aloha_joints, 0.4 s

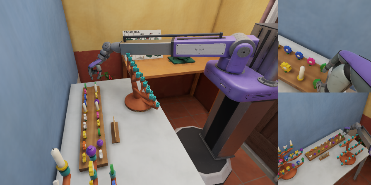R joints 26 82 309 39 -59 -39, 863 -256 915, 1 31 -95, 100 9 3, 11, tips 15 27 122, 15 68 123, 6 36 87, -9 31 78, -18 32 70. Torso joints 710. Base. Camera 736 685 1468, -16 -79 -60, -98 18 4
[0.454, 1.427, 0.309, 0.674, -1.032, -0.677, 0.11, 0.015, 0.027, 0.122, 0.015, 0.068, 0.123, 0.006, 0.036, 0.087, -0.009, 0.031, 0.078, -0.018, 0.032, 0.070, 0.710, 0.000, 0.000, 0.000]

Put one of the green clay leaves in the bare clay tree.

[0.454, 1.419, 0.311, 0.677, -1.026, -0.683, 0.12, 0.015, 0.026, 0.122, 0.015, 0.069, 0.123, 0.007, 0.036, 0.087, -0.009, 0.031, 0.077, -0.018, 0.032, 0.071, 0.710, 0.000, 0.000, 0.000]
